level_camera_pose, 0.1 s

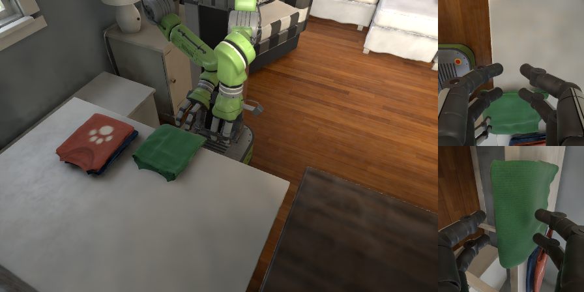R -114 721 690, -39 50 -77, -23 -87 -45, 62, tips 19 -39 147, 18 38 146, -18 38 147, -18 -38 147. L 19 601 541, -6 99 -12, -45 -14 -88, 20, tips 19 18 146, 18 -18 147, -18 -19 147, -18 18 146. Base. Camera 1490, 0 76 65, 100 0 0
R471680422461550423477413455062t500500500i500500500m500500500r500500500 L505650385494599488455486412020t500500500i500500500m500500500r500500500 B500500500

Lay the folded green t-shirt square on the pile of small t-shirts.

R471681422461550423477413455066t500497500i500504500m500504500r500496500 L505650385494599488455486412021t500499500r500499500
